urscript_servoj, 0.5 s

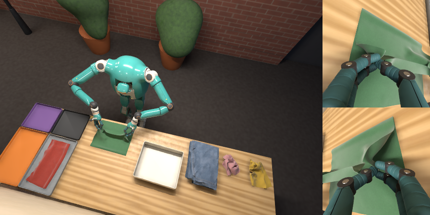R joints 52 59 -60 116 -144 52 0, 510 -137 870, 60 33 -73, -8 -88 -47, 0, tips 0 -5 145, 12 6 145, -12 4 146. L joints 49 56 -56 115 -143 54 -3, 510 131 870, 60 -34 -73, 8 -88 47, 0, tips 0 5 144, 12 0 145, -12 -4 148. Torso joints 486. Base. Camera 1027 499 2483, -48 -6 -87, -23 97 5
servoj([0.9003, 1.0250, -1.0388, 2.0200, -2.5054, 0.9102, 0.0061]) # right
rq_move(255) # right
set_thumb([0.000, -0.005, 0.145]) # right
set_index([0.012, 0.006, 0.145]) # right
set_middle([-0.012, 0.004, 0.146]) # right
servoj([0.8537, 0.9825, -0.9688, 2.0126, -2.4998, 0.9502, -0.0487]) # left
rq_move(255) # left
set_thumb([0.000, 0.005, 0.144]) # left
set_index([0.012, 0.000, 0.145]) # left
set_middle([-0.012, -0.004, 0.148]) # left
set_torso([0.486])
set_base([0.000, 0.000, 0.0000])

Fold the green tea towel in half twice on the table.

servoj([0.9873, 1.0348, -1.1199, 2.0144, -2.4757, 0.9383, -0.1580]) # right
set_thumb([0.000, 0.019, 0.129]) # right
set_index([0.012, -0.012, 0.136]) # right
set_middle([-0.012, -0.016, 0.135]) # right
servoj([0.9349, 0.9911, -1.0416, 2.0057, -2.4728, 0.9829, -0.2160]) # left
set_thumb([0.000, -0.019, 0.130]) # left
set_index([0.012, 0.016, 0.135]) # left
set_middle([-0.012, 0.018, 0.135]) # left
